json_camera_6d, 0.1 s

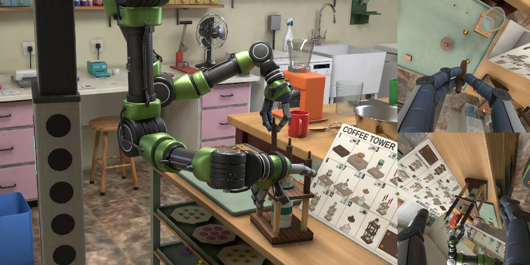R 204 133 1371, 38 42 83, -85 52 12, 126, tips 0 -75 146, 12 74 147, -12 74 147. L 246 -18 1850, -2 96 28, 72 21 -66, 6, tips 0 10 144, 12 -12 146, -12 -14 147. Base. Camera 725, 2 -96 -27
{"right": {"position": [0.204, 0.133, 1.371], "rotation": [0.376, 0.744, -0.552, -0.847, 0.518, 0.121], "gripper": 0.126, "thumb": [0.000, -0.075, 0.146], "index": [0.012, 0.074, 0.147], "middle": [-0.012, 0.074, 0.147]}, "left": {"position": [0.246, -0.018, 1.850], "rotation": [0.694, -0.187, 0.695, 0.719, 0.207, -0.663], "gripper": 0.006, "thumb": [0.000, 0.010, 0.144], "index": [0.012, -0.012, 0.146], "middle": [-0.012, -0.014, 0.147]}, "base": [0.000, 0.000, 0.000]}

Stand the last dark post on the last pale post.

{"right": {"position": [0.204, 0.133, 1.371], "rotation": [0.377, 0.744, -0.553, -0.846, 0.519, 0.121], "gripper": 0.126, "thumb": [0.000, -0.075, 0.146], "index": [0.012, 0.074, 0.147], "middle": [-0.012, 0.074, 0.147]}, "left": {"position": [0.214, -0.021, 1.800], "rotation": [0.771, -0.151, 0.619, 0.636, 0.225, -0.738], "gripper": 0.000, "thumb": [0.000, -0.010, 0.135], "index": [0.012, 0.003, 0.140], "middle": [-0.012, 0.004, 0.139]}, "base": [0.000, 0.000, 0.000]}
